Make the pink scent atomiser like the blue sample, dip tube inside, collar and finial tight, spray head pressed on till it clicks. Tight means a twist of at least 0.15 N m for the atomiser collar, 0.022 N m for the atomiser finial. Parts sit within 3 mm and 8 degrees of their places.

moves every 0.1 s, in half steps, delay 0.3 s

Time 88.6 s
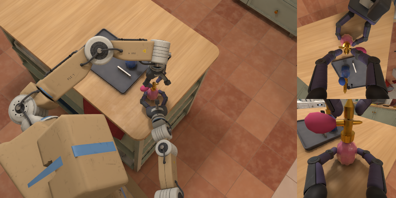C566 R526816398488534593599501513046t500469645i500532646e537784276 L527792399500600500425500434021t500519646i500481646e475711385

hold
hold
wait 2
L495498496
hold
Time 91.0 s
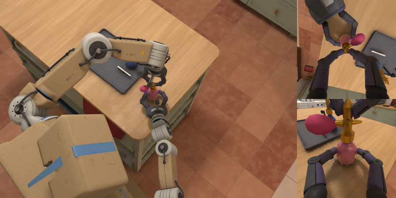C566 R526816398488534593599500513046t500469645i500532646e537784276 L526793399500600499407500538009t500513645i500487646e474707385

L496496497502606499500e506502494
L498496497500606500500e507512496
L498498497500606500500
L496498497500608500500e508504493
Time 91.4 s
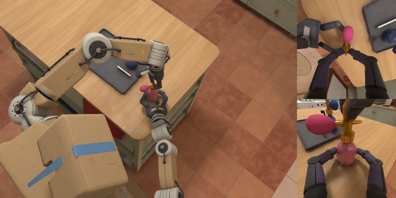C566 R526816398488534593599500513046t500469645i500532646e537784276 L526793399500600499463501593009t500513645i500487646e473706385

L496496497500606500500e505508497
L498496497499606498500e505506497
L498498497499604498500e505506497
L496496497502606499500e505506497
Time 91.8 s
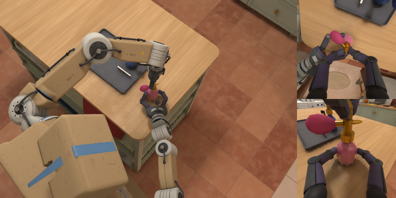C566 R526816398488534593599500513046t500469645i500532646e537784276 L526793399499600499541501591009t500513645i500487646e474706385

L496496497502608499500
L496498497500608500500e504502495
L498496497499608498500e507506496
L498496497499606498500e504510500
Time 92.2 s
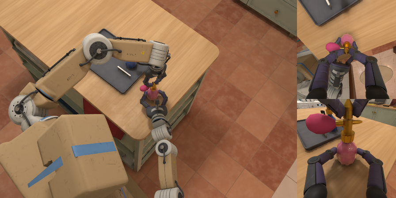C566 R526816398488534593599501513046t500469645i500532646e537784276 L526793399500600499594501535009t500513646i500487646e474707385

L498496497500606500500
L496496497502608499500e504500495
L498496497501606497500
L496496497499608498500e501496497
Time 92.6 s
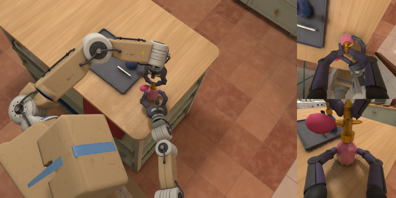C566 R526816398488534593599501513046t500469645i500532646e537784276 L526793399500600499590500457009t500513646i500487646e474707385

L496496497500608500500
L498496497500598500500
L498496497500562500500
L498496497500520500500
